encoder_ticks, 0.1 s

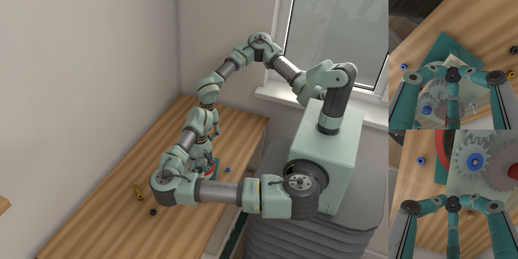R joints 108 33 -116 108 -104 83 -131, 474 -160 1038, -1 0 -100, 100 -6 -1, 22, tips 0 -19 147, 16 10 146, -16 9 147. L joints 82 18 -81 110 -137 122 131, 424 24 1039, 0 0 -100, 13 99 0, 22, tips 0 18 146, 16 -11 147, -17 -9 147. Torso joints 457. Base. Camera 34 899 2039, 33 -69 -64, -90 -43 0
3272,2428,725,3275,860,2997,555,22,0,-19,147,16,10,146,-16,9,147,2983,2252,1126,3299,490,3437,3542,22,0,18,146,16,-11,147,-17,-9,147,457,0,0,2048

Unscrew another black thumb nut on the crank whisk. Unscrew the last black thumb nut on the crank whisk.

3268,2429,733,3274,856,3004,637,24,0,-21,147,18,11,146,-18,11,147,2995,2254,1111,3299,509,3416,3467,25,0,21,146,17,-12,147,-19,-10,147,457,0,0,2048
